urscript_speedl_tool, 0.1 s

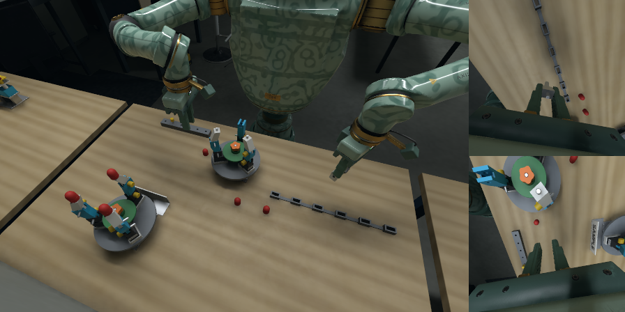R -141 429 464, -1 100 0, -26 0 -97, 21. L 270 469 318, -7 100 -6, -79 -9 -60, 19. Base. Camera 615, -1 79 62, 100 2 0

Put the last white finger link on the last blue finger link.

speedl(in_tool([-0.198, -0.117, 0.134, 0.41, -1.28, 1.47]), a=5) # right
rq_move(205) # right
speedl(in_tool([-0.246, 0.137, -0.056, -0.18, -0.14, 1.17]), a=5) # left
rq_move(255) # left
set_base([0.000, 0.000, 0.00])
